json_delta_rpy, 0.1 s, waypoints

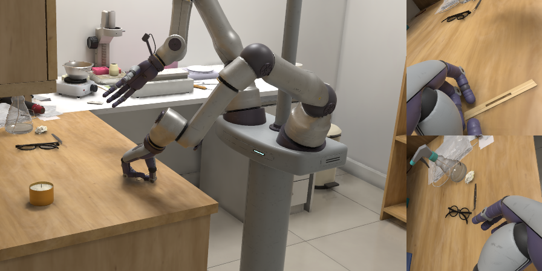R 519 -224 213, 89 35 -30, 8 -76 -64, 106, tips 16 -12 136, 28 115 137, 6 116 138, -18 116 134. L 573 46 -9, -12 -6 -99, -53 85 2, 5, tips 18 -31 112, 25 -70 113, 6 -36 99, -11 -31 88. Camera 1411 1525 716, -55 -77 -32, -82 57 6

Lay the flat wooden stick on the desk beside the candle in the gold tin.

{"right": {"position": {"x": 0.2, "y": 0.0, "z": -0.2}}, "left": {"position": {"x": 0.0, "y": 0.5, "z": -4.4}, "rotation": {"roll": 0.1, "pitch": 0.0, "yaw": 0.0}, "grip": 0.00, "thumb": {"thumb_x": 0.0, "thumb_y": -5.5, "thumb_z": 0.8}, "index": {"index_x": 0.0, "index_y": 4.1, "index_z": 0.8}, "middle": {"middle_x": 0.0, "middle_y": 0.1, "middle_z": 0.0}, "ring": {"ring_x": 0.0, "ring_y": -0.1, "ring_z": 1.0}}}
